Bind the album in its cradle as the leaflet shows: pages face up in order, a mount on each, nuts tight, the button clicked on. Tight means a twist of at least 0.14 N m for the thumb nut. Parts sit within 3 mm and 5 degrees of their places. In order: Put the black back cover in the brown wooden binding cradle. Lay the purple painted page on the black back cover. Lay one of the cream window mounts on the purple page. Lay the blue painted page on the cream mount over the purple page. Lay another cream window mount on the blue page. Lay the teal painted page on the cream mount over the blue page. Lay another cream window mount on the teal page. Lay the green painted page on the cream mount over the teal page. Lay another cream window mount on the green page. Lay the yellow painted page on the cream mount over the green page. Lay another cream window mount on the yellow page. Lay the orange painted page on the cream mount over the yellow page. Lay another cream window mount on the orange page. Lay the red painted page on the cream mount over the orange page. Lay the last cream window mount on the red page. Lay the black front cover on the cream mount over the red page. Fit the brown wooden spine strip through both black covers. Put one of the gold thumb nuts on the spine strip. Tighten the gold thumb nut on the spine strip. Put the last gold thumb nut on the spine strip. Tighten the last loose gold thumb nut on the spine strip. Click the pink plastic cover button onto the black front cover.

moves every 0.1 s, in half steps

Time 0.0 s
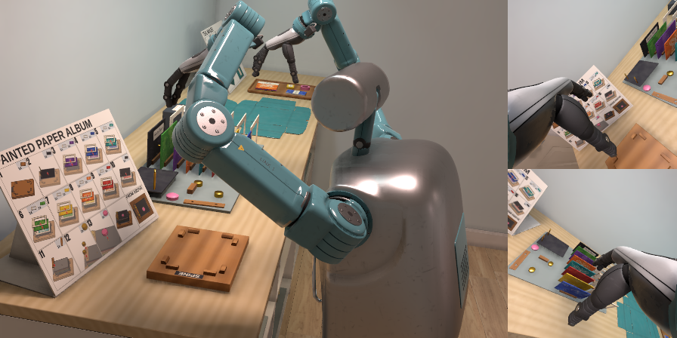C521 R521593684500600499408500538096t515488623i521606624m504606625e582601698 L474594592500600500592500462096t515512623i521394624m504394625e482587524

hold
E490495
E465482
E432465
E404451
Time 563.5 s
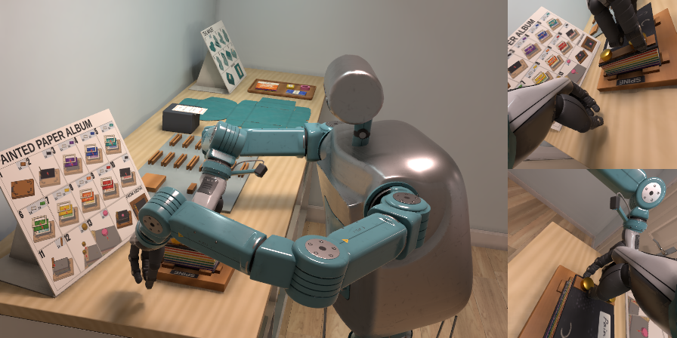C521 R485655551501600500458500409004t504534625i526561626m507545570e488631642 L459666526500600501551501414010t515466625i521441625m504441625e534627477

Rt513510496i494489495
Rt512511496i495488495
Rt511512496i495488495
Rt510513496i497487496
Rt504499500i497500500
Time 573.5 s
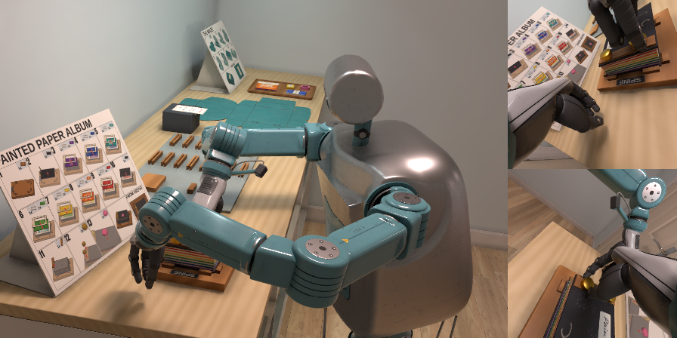C521 R485655551501600500458500409004t505533625i526560625m507545570e488631642 L459666526500600501551501414010t515466625i521441625m504441625e534627477

hold
Rt506512497i497489496
Rt502507499i499494498
Rt497500499i502501499
Rt496497500i503503500
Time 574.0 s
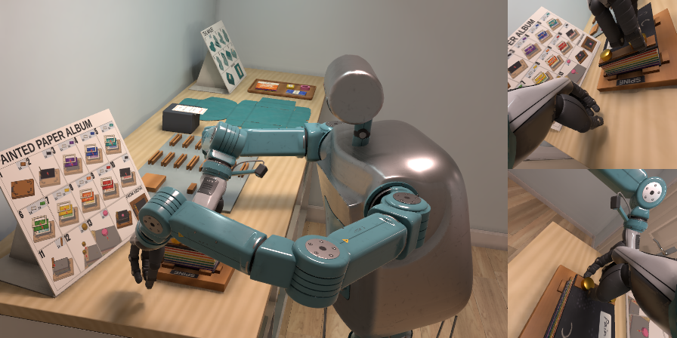C521 R485655551501600500458501409006t504532624i526561625m507545570e488631642 L459666526500600501551501414010t515466625i521441625m504441625e534627477

Rt500496500i501504500
Rt505494500i496505500
Rt510495500i491505500
Rt511496500i490503500
Rt499501500i500499500
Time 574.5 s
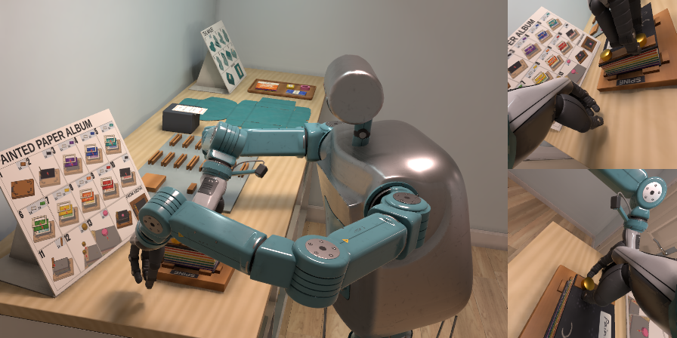C521 R485655551501600500458501409015t513526624i518568625m507545570e488631642 L459666526500600501551501414010t515466625i521441625m504441625e534627477

Rt502499500i497500500m500499503
Rt503499500i497501500m500499504
Rt505504500i495502500
Rt503506500i498498500
Ri499496500
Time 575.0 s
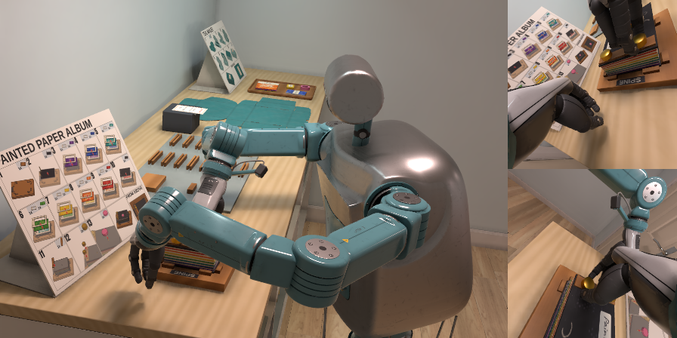C521 R485655551501600500458501409013t515528625i515567625m507544574e488631642 L459666526500600501551501414010t515466625i521441625m504441625e534627477

Rt501500499
Ri500496500
Rt501506499i501498500
Rt501512498i501494498m500500498
Rt501516497i501491497m500500497
Rt501515496i501490497
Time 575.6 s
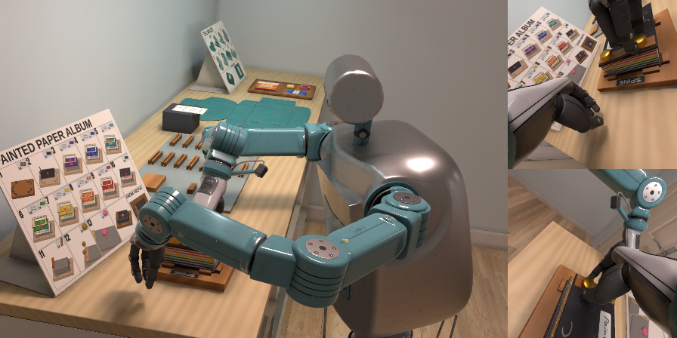C521 R485655551501600500458501409010t515530625i515565625m507544571e488631642 L459666526500600501551501414010t515466625i521441625m504441625e534627477

Rm500500497
Rm500500497
Rm500500497
Rm500500497
hold
Rm500500497
hold
Rm500500497
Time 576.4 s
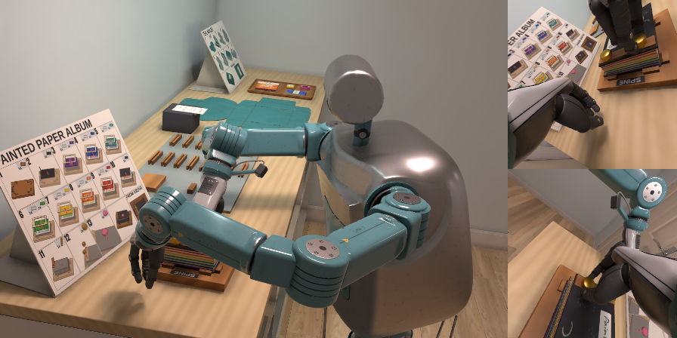C521 R485655551501600500458501409010t515530624i515565625m507544566e488631642 L459666526500600501551501414010t515466625i521441625m504441625e534627477

hold
hold
Rm500501499
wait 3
Rt500508498i501492498m500500501
Rt500497500i500503500m500500502
Rt499495500i501505500m500500503
Rt494497500i505504500m500500503
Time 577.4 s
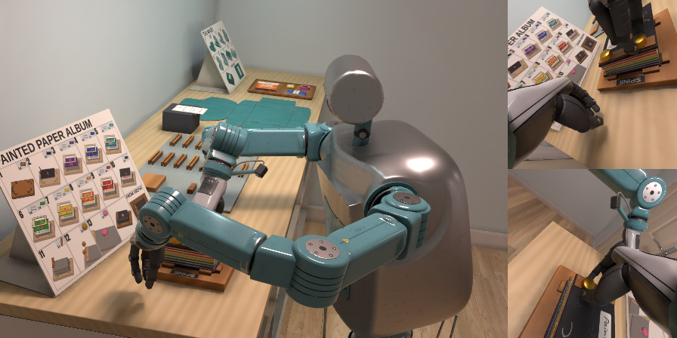C521 R485655551501600500458501409015t514526625i516568625m507545565e488631642 L459666526500600501551501414010t515466625i521441625m504441625e534627477

Rt489501500i511500500
Rt485506500i514495500m500500502
Rt489508500i511492500
Rt496509499i504491499m500500502
Rt506512499i497489498
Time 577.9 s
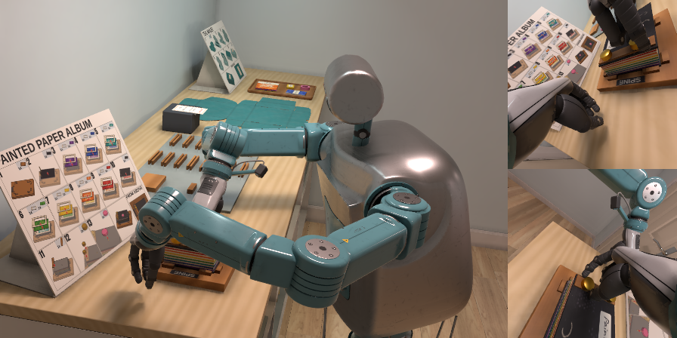C521 R485655551501600500458501409004t500534624i530560625m507545568e488631642 L459666526500600501551501414010t515466625i521441625m504441625e534627477

Rt510513499i493487497
Rt511508500i494490498
Rt511508499i495491497m500500501
R500502500i495491496
Rt511508498i494491496
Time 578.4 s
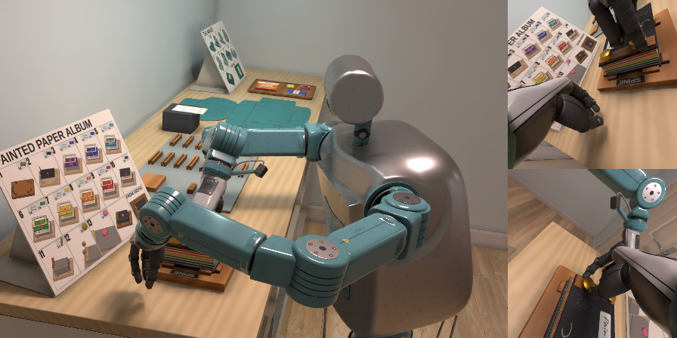C521 R485655551501600500458501409003t503534625i527560625m507545569e488631642 L459666526500600501551501414010t515466625i521441625m504441625e534627477

Rt512509498i493491496
Rt513509497i494491496
Rt513510497i495490496
Rt512512496i496489496
Ri497488496
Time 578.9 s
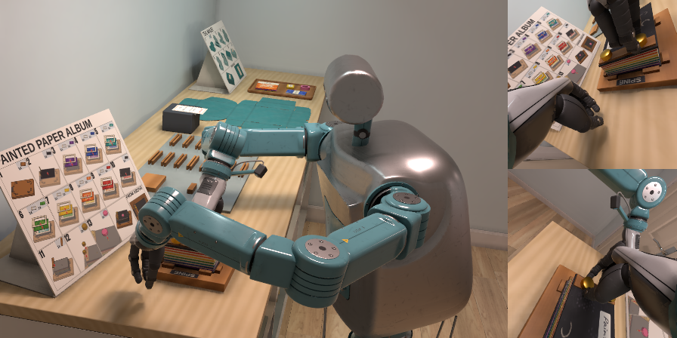C521 R485655551501600500458501409009t512531625i518564625m507545570e488631642 L459666526500600501551501414010t515466625i521441625m504441625e534627477

Rt504499500i496501500
Rt502496500i498504500
Rt501495500i499506500
Rt498496500i503504500
Rt492500500i509501500
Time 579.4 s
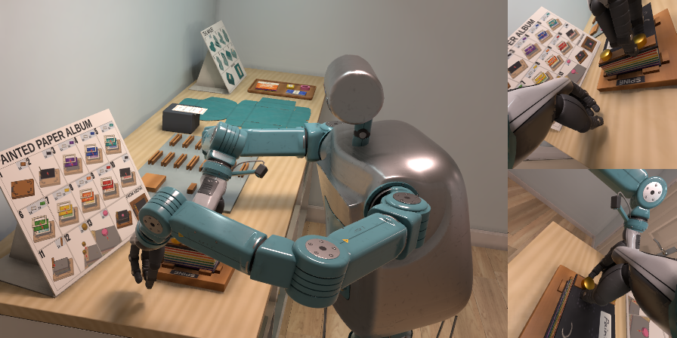C521 R485656551501600500458501409016t513526625i517569625m507545570e488631642 L459666526500600501551501414010t515466625i521441625m504441625e534627477

Rt487504500i514496500
Rt486507500i513493500
Rt493508499i507492499
Rt502511499i499490498
Rt509513499i494487497
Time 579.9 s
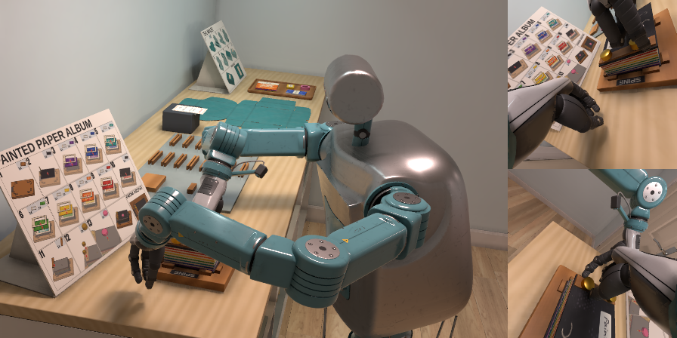C521 R485656551501600500458501409002t501535625i529560625m507545570e488631642 L459666526500600501551501414010t515466625i521441625m504441625e534627477

Rt510512499i493487497
Rt511508499i495491497
Rt511507499i495491497
Rt511508498i494491496
Rt512508498i494491496
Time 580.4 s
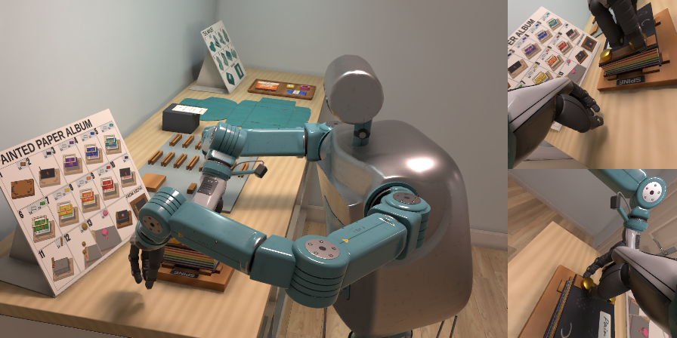C521 R485655551501600500458501409003t504535624i525561625m507545570e488631642 L459666526500600501551501414010t515466625i521441625m504441625e534627477

Rt513508497i494491496
Rt513509497i494490496
Rt513510497i494490496
Rt513510497
hold
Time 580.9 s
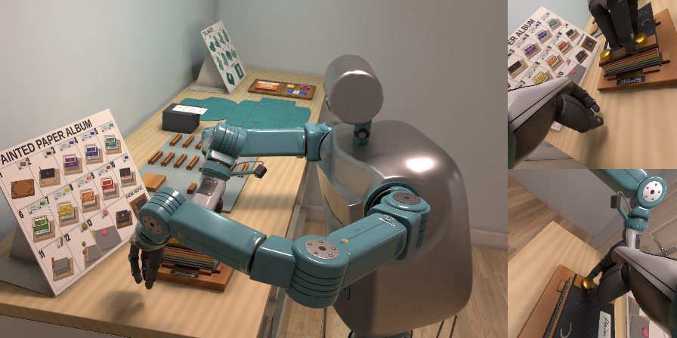C521 R485656551501600500458501409006t507533624i517563625m507545570e488632642 L459666526500600501551501414010t515466625i521441625m504441625e534627477

Rt509495501i498504500
Rt508492501i498507500
Rt506493501i500506500
Rt498497500i506503500
Rt489502500i512498500
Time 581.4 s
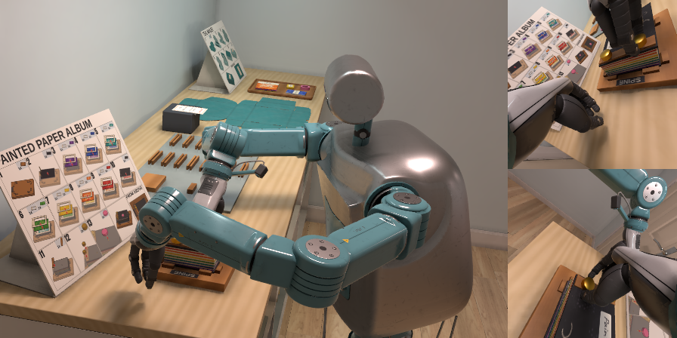C521 R485656551501600500458501409016t513526624i517569625m507545570e488631642 L460666526500600501551501414010t515466625i521441625m504441625e534627477

Rt486506500i514494500
Rt490508500i510492500
Rt498510500i502491499
Rt507512499i496488498
Rt510513498i493487496
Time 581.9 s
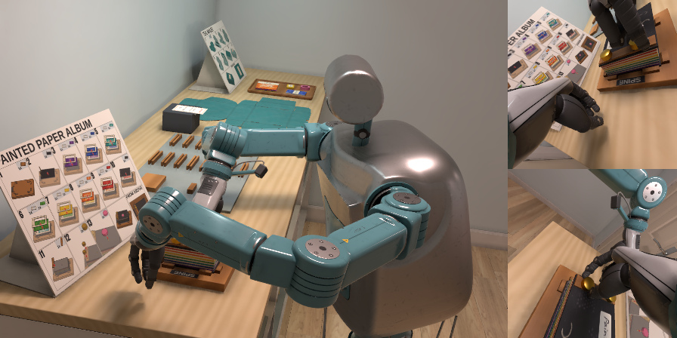C521 R485655551501600500458501409001t502536625i529559625m507545570e488631642 L459666526500600501551501414010t515466625i521441625m504441625e534627477

Rt511508499i495491497
Ri495492497
Rt511507499i495492497
Rt512508498i494492496
Rt513508497i494492496
Rt514509497i493491496
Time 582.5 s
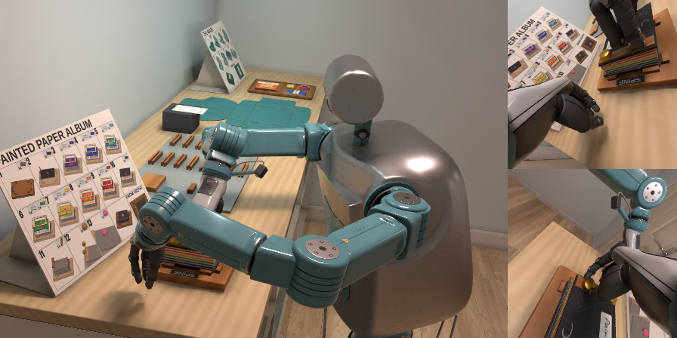C521 R485656551501600500458501409004t503534624i524561625m507545570e488632642 L459666526500600501551501414010t515466625i521441625m504441625e534627477

Rt515509497
Ri494490497
Rt515511498
Rt508509498i498492497
Rt507501500i499499499
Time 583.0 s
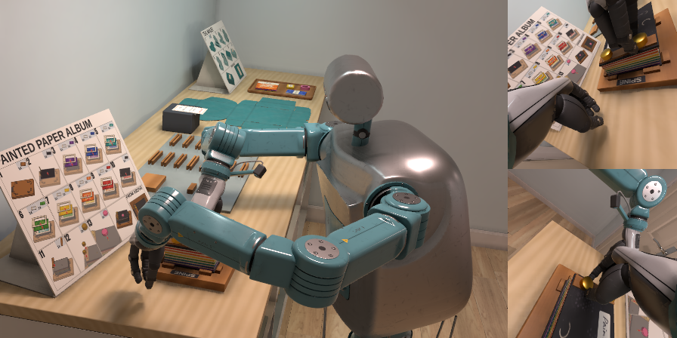C521 R485656551501600500458501409006t508532624i515562625m507545570e488632642 L459666526500600501551501414010t515466625i521441625m504441625e534627477

Rt507494501i499506500
Rt507493501i500507501
hold
Ri500503500
hold
hold
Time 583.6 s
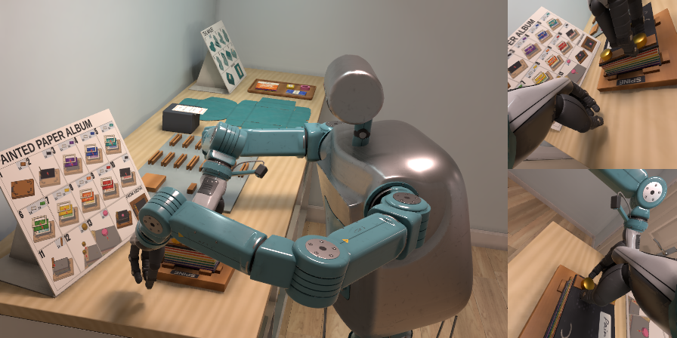C521 R485656551501600500458501409017t515525625i515569625m507545570e488631642 L459666526500600501551501414010t515466625i521441625m504441625e534627477

Rm500500501
Rt500499500m499500502
hold
Rt500497500i500502501m499500502
Rm500500502
R500502500i500501500
hold
Rm500499501
R500502500
Rm500499501
R500504500t501499500
R500500500
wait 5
Rt500502500i500499500
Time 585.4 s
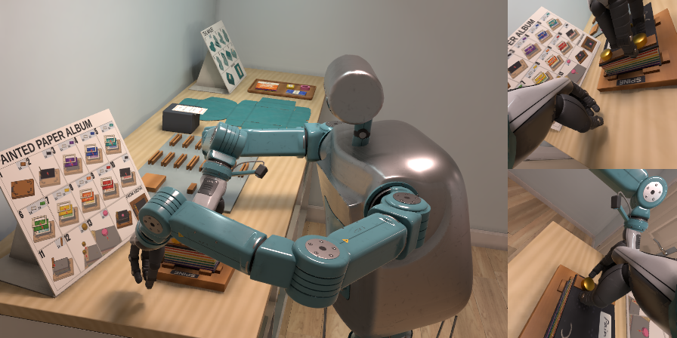C521 R485656551501600500458501409020t515522624i515571625m506543574e488632642 L459666526500600501551501414010t515466625i521441625m504441625e534627477

Rt500505500i500496500
hold
Rt500505500i500496500
Rt500505500i500496500
Rt500505500i500496500
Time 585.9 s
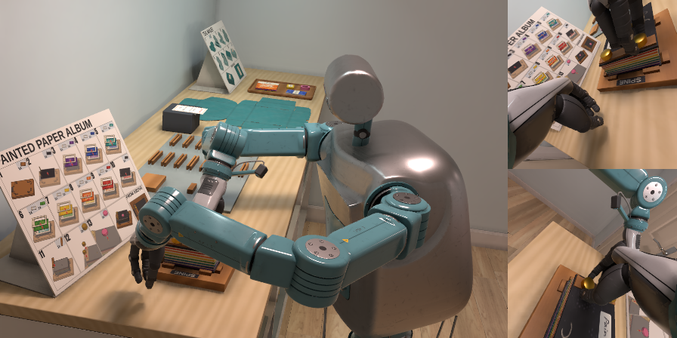C521 R485656551501600500458501409012t516527625i516566625m506543574e488631642 L459666526500600501551501414010t515466625i521441625m504441625e534627477

Rt499500500i500496500
Ri500496500
Rt500504499i500498500
R500504500t500509498i500495498m500500499
Rt501514497i501491497m500500497
Rt501514496i502490496
Rm500500497
Rt501513496i502490497m500500497
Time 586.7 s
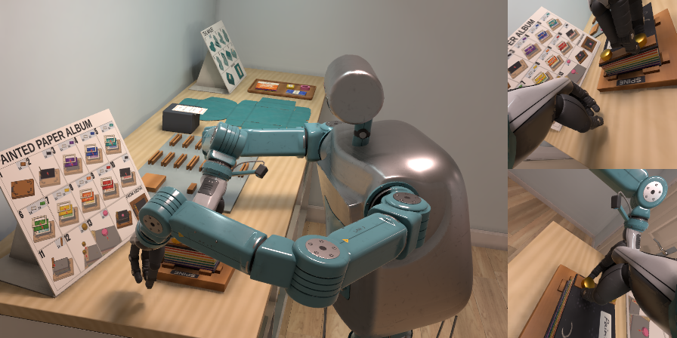C521 R485656551501600500458501409009t515529624i516563625m506543571e488632642 L459666526500600501551501414010t515466625i521441625m504441625e534627477

Rm500500497
Rt501513497m500500497
hold
R500504500m500500497
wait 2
Ri501489497m500500497
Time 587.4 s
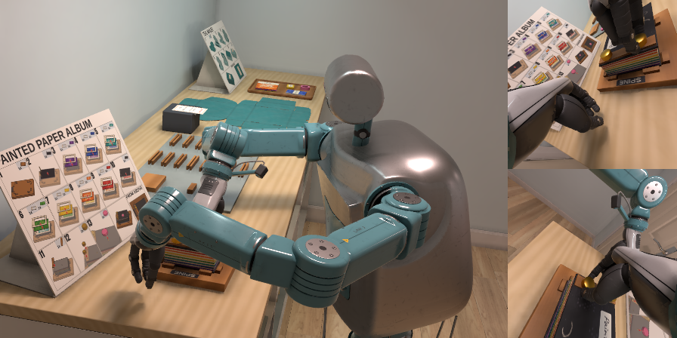C521 R485656551501600500458501409009t515530624i516564625m507544565e488632642 L460666526500600501551501414010t515466625i521441625m504441625e534627477

hold
hold
Rm500501499
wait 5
R498502500
hold
R498504500
hold
hold
hold
R500504500500506500500
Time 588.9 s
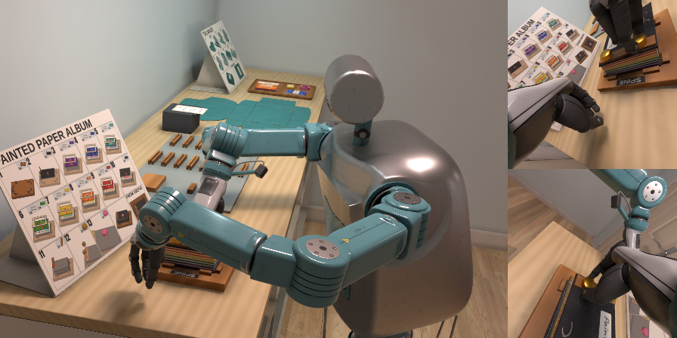C521 R485656551501600500458501409010t515530624i516564625m507545563e488632642 L460666526500600501551501414010t515466625i521441625m504441625e534627477

R500504500500518500500
R500504500500526500500
R498504500500530500500
R498504500500532500500
R500504500500534500500
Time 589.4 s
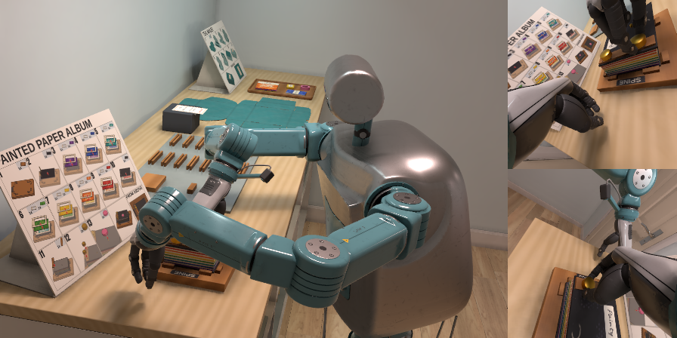C521 R485656551501600500437501423009t512530624i516564625m507545563e488630640 L460666526500600501551501414010t515466625i521441625m504441625e534627477

R500504500500534502500t506512497
R498504500502532502500
R498504502502532500500t509513497
R500500500500492500500
R502500498498478500500
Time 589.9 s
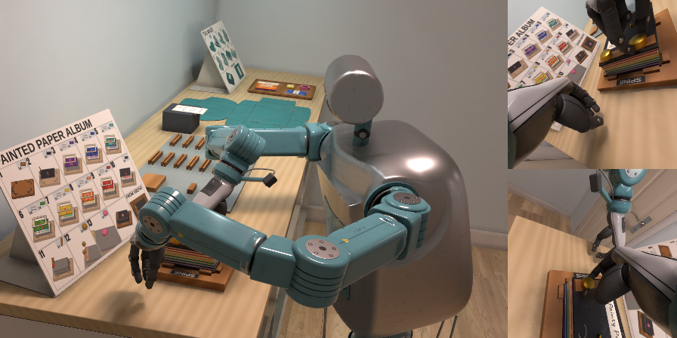C521 R485656552501600500428500430009t513530624i516564625m507545563e489629636 L459666526500600501551501414010t515466625i521441625m504441625e534627477

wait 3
R500500500500500500500t504508498i501494498
Rt501501500i500499500
Rt500499500i500501500
Rt500498500i500501500
Rt500498500i500502500
Rt500498500i500503500
Rt501497500i500503500
Rt501497500i500501500
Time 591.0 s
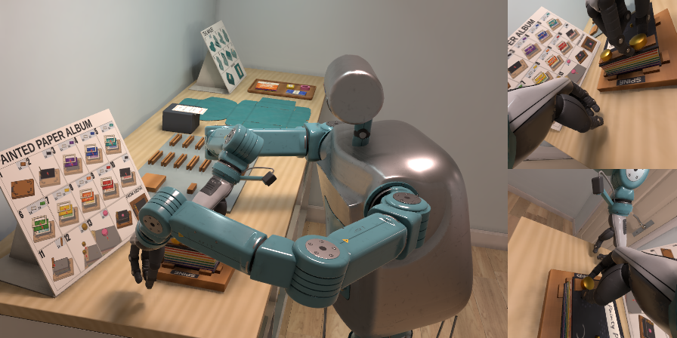C521 R485656552501600500429500429014t513527624i515567625m507545563e489630638 L459666526500600501551501414010t515466625i521441625m504441625e534627477

Rt501497500m500499504
Rt501499500m500499506
Ri500501500m500500507
Rt501500500m500500506
Rm500500505
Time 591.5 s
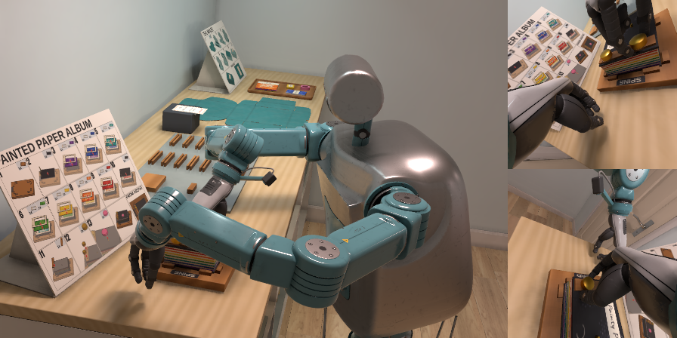C521 R485656552501600500429500430017t514524624i515569625m507544570e489630638 L459666526500600501551501414010t515466625i521441625m504441625e534627477

Rt501500500
Rm500500502
Rm500500502
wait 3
R500500500500498500500
hold
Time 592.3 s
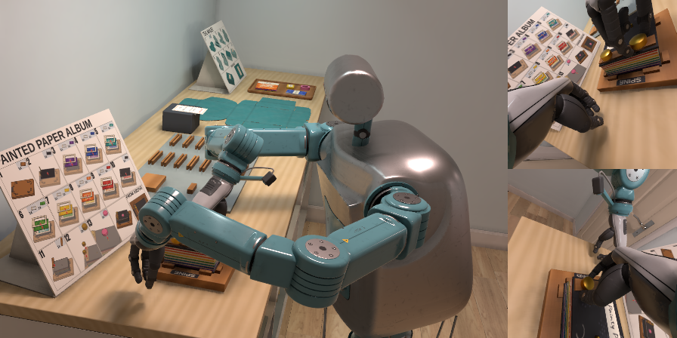C521 R485656552501600500430500429017t515525624i515569625m507543574e489630638 L459666526500600501551501414010t515466625i521441625m504441625e534627477

R502500500500498500500
R502500500500498500500
hold
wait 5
Rt500505500i500496500
hold
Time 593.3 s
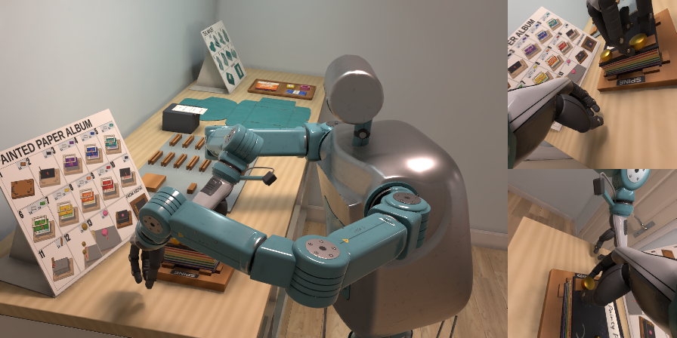C521 R485656552501600500430500428014t515526624i515568625m507543574e489630638 L459666526500600501551501414010t515466625i521441625m504441625e534627477

Rt500505500i500495500
Rt500502500i500495500
R500502500t500503499i500496499
Rt501508498i501492498m500500497
R500504500t501512496i502489496
Rm500500497
Rt501512497i501488497m500500497
Rm500500497
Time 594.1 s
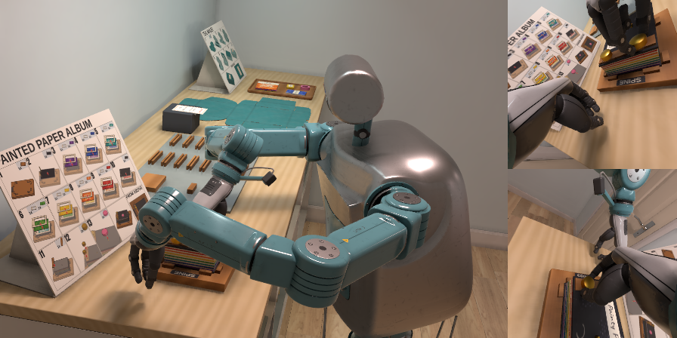C521 R485656552501600500430500428010t515529624i515565625m507544570e489630638 L459666526500600501551501414010t515466625i521441625m504441625e534627477

R500504500m500500497
Ri502489497m500500497
R500504500
Rm500500497
hold
Rm500500497
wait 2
Rm500501499
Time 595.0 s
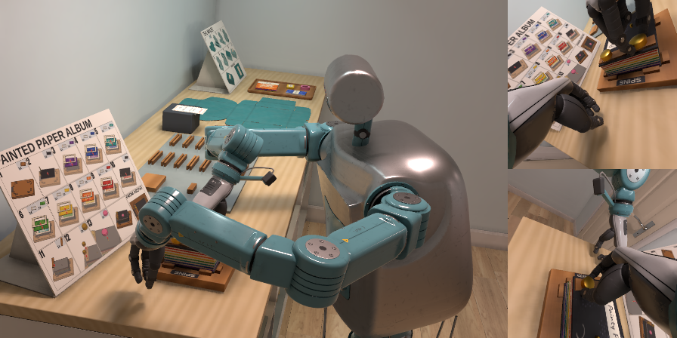C521 R485656552501600499430500428010t515529624i515564625m507544563e489630638 L459666526500600501551501414010t515466625i521441625m504441625e534627477

hold
hold
R500502500
hold
hold
R502504500
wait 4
R500504500500502500500
R500504500500512500500
R500504500500520500500
R500504498502522500500
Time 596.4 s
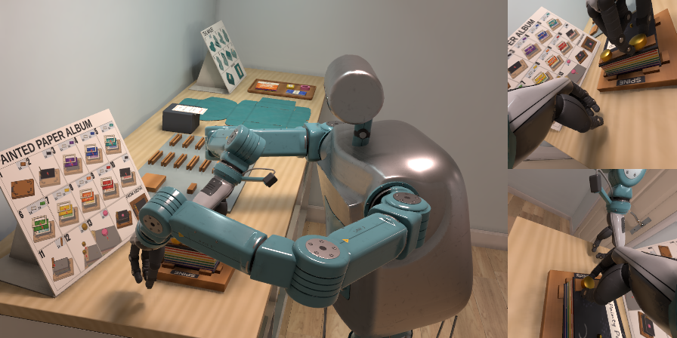C521 R485656552500600499425500434010t514530624i516564625m507545563e489630637 L460666526500600501551501414010t515466625i521441625m504441625e534627477

R500504500502522500500
R500504500500522500500
R500504500500524500500t505512497
R498504502500524500500
R498504502502524500500
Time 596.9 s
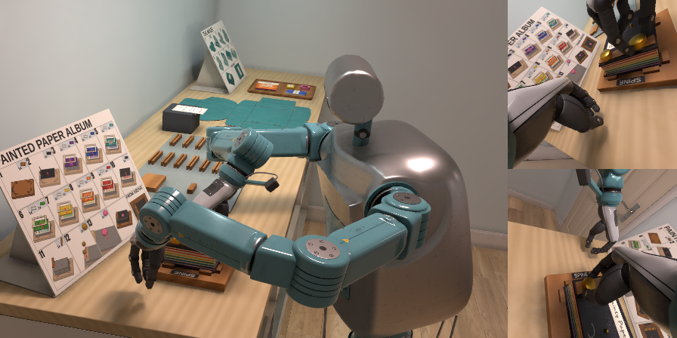C521 R486656551500600499414499450011t511529624i517565625m507545563e490629633 L460666526500600501551501414010t515466625i521441625m504441625e534627477

R500500500500494500500t508513497
hold
hold
hold
hold
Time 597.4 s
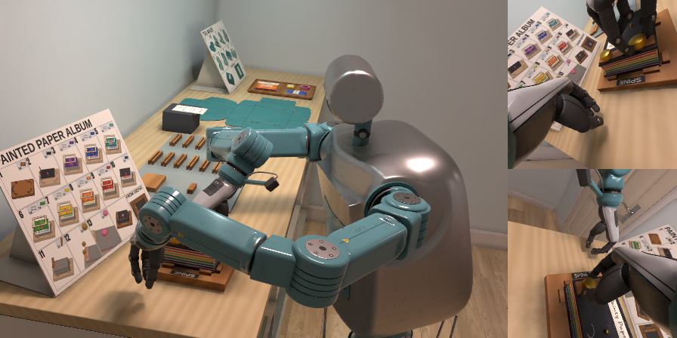C521 R486656551500600499415499447010t514530624i516565625m507545563e490629633 L459666526500600501551501414010t515466625i521441625m504441625e534627477

R500500500500500500500t503507498i500493498
Rt500501500i500499500
Rt500499500i500501500
Rt500498500i501502500
Rt500498500i500502500
Rt500497500i500503500
Ri500502500
hold
Rt500498500
Rt500499500
hold
